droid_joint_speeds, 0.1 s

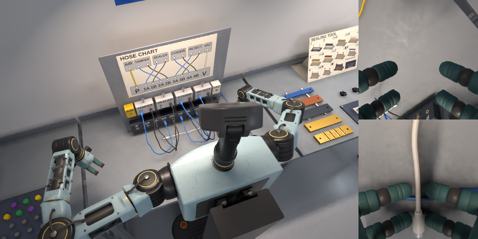R joints 60 55 -83 71 80 -68 15, 506 -385 -8, 1 1 -100, 100 2 1, 12, tips 19 -13 109, 19 14 109, -19 15 108, -19 -14 108. L joints 75 110 -74 118 101 -83 -132, 330 462 221, 9 -12 -99, 76 65 -1, 40, tips 19 28 113, 19 -28 113, -19 -28 112, -19 28 112. Torso joints 789. Base. Camera -204 205 1115, 58 -16 -80, -32 -95 -4

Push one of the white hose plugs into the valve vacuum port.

[0.00, 0.00, 0.00, 0.00, 0.00, 0.00, 0.00, 0.97, 0.000, 0.017, -0.004, 0.000, -0.019, -0.005, 0.000, 0.014, 0.001, 0.000, -0.014, 0.001, 0.00, 0.00, 0.00, 0.00, 0.00, 0.00, 0.00, 0.64, 0.000, 0.000, 0.000, 0.000, 0.000, 0.000, 0.000, 0.000, 0.000, 0.000, 0.000, 0.000, 0.000, 0.000, 0.000, 0.00]
